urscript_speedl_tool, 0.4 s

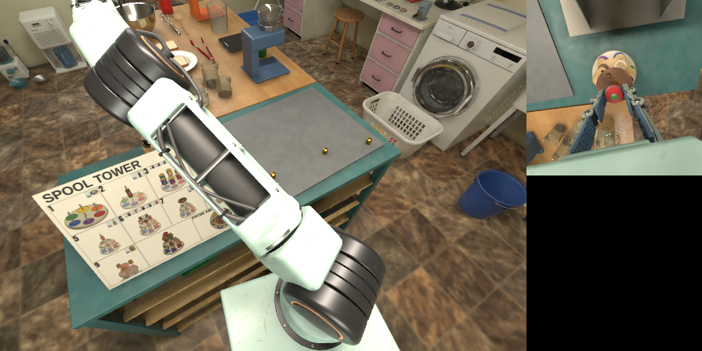R -340 468 569, 0 100 0, -80 0 -60, 37. Base. Head -18 54. Camera 695, 0 81 58, 100 0 0

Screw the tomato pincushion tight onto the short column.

speedl(in_tool([-0.001, 0.002, -0.003, 0.00, 0.00, -0.02]), a=5)
rq_move(159)
set_base([0.000, 0.000, 0.000])
set_head([0.00, 0.00])
